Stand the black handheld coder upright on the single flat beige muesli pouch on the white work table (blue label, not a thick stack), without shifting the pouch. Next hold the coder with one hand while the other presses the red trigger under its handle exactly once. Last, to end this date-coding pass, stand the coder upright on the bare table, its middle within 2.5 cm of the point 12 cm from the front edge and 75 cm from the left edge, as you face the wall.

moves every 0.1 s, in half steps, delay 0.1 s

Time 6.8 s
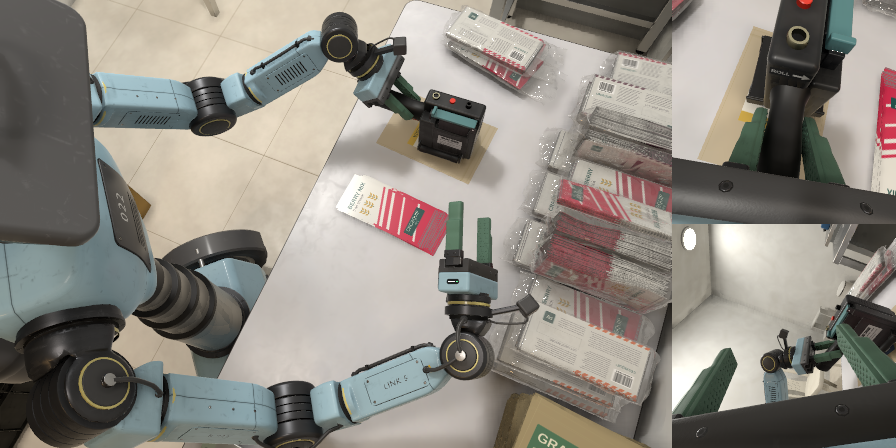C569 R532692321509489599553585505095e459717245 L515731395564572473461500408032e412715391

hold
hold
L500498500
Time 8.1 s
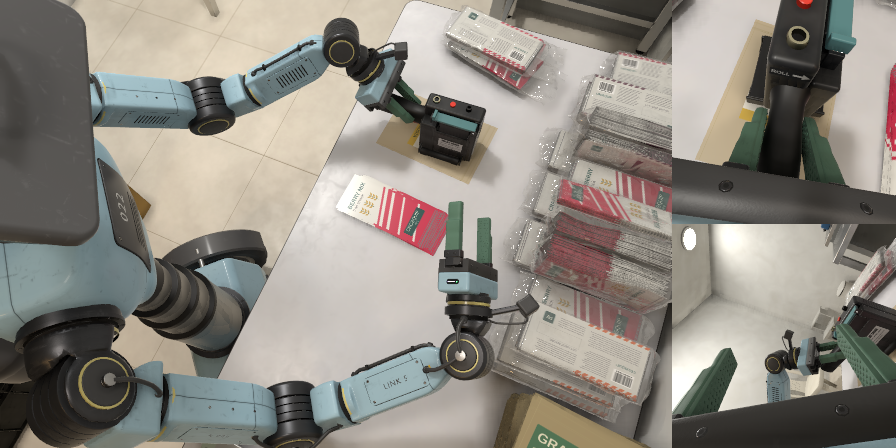C569 R532692321509489599553584505095e459717245 L515734396564573474461501408032e411715392

L500508500
L500498500500500498500
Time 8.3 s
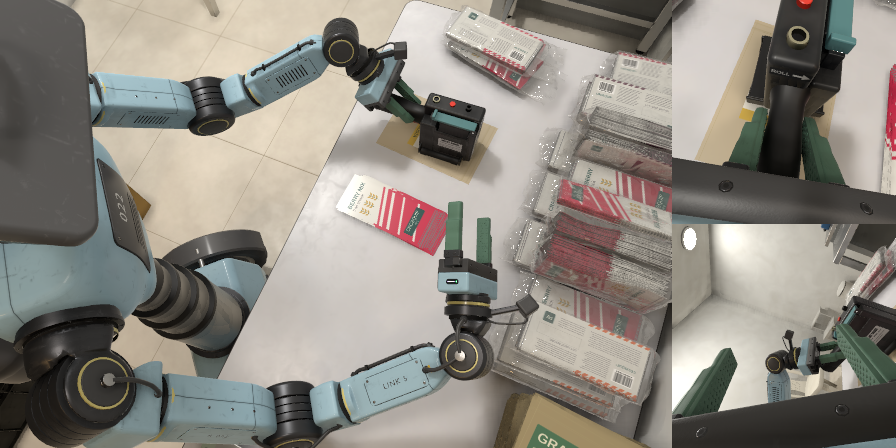C569 R532691321509489599553584505095e459717245 L515735396564572473461500408032e411715392

hold
hold
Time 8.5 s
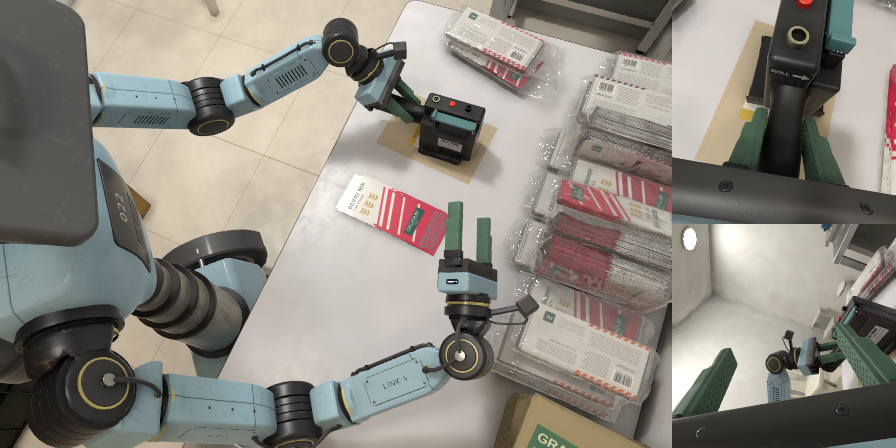C569 R532692321509489599553585505095e459717245 L515735396564572473461500408032e411715392

hold
hold
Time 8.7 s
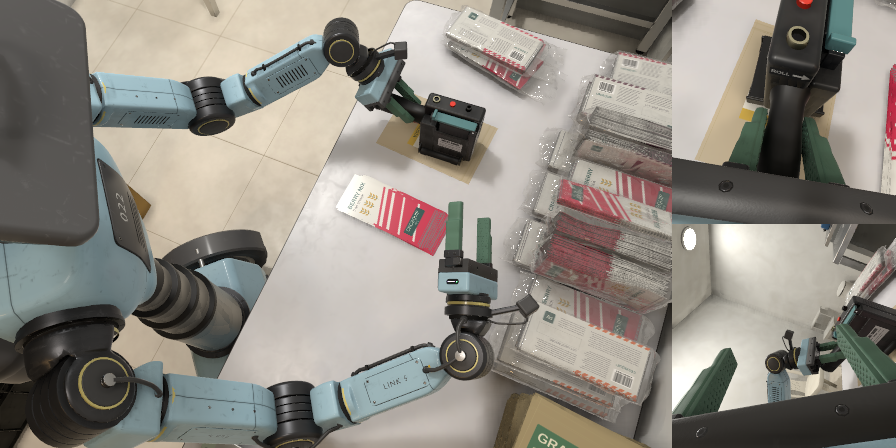C569 R532692321509489599553585505095e459717245 L515735396564572473461500408032e411715392

hold
hold
